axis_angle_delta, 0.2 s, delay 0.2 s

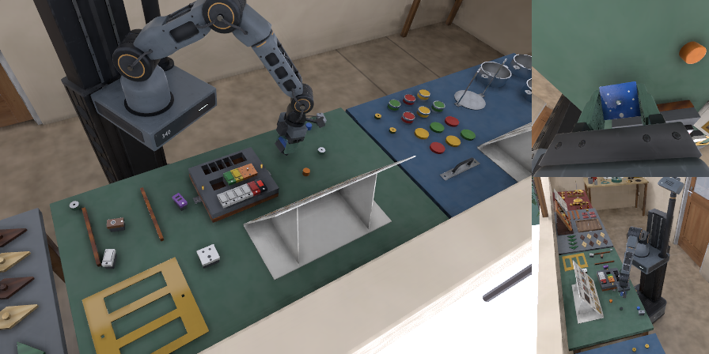R 475 208 55, -8 -15 -99, 89 -46 0, 49. Base. Camera 878 -543 919, -33 53 -78, 80 59 6

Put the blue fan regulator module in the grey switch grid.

position: 0.8 1.6 0.1; rotation: 0.89 -0.46 0.00 23.3; gripper: 4.0
